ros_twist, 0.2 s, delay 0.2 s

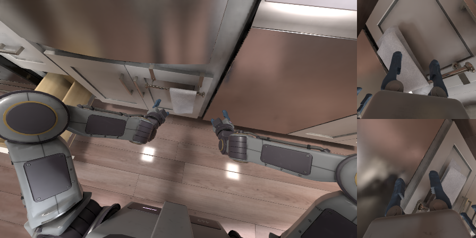R 454 -137 432, 82 9 -56, -50 58 -64, 51. L 453 135 431, 83 -7 -55, 48 58 66, 58. Base. Camera 215 11 946, 36 7 -93, 18 -98 0

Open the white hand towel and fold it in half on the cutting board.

right_twist: {linear: {x: 0.015, y: 0.075, z: -0.145}, angular: {x: -0.60, y: -1.01, z: 0.37}}
right_gripper: {position: 0.047}
left_twist: {linear: {x: -0.006, y: -0.114, z: -0.137}, angular: {x: 0.64, y: -1.08, z: -0.33}}
left_gripper: {position: 0.058}
cmd_vel: {linear: {x: 0.000, y: 0.000}, angular: {z: 0.00}}
